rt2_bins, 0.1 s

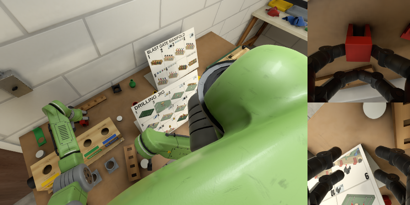R 205 -117 130, 12 -9 -99, 60 80 0, 44, tips 19 -30 146, 18 30 147, -18 30 146, -18 -30 146. L 615 101 56, 26 -12 -96, 40 92 0, 25, tips 18 20 145, 18 -21 145, -18 -5 140, -18 5 140. Base. Camera 85 -42 815, 40 -31 -86, -61 -79 0

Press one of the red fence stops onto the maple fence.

0 128 128 128 128 128 128 167 128 128 128 128 128 128 128 128 128 128 128 128 128 128 128 128 128 128 234 128 131 130 128 126 130 128 126 130 128 130 130 128 128 128
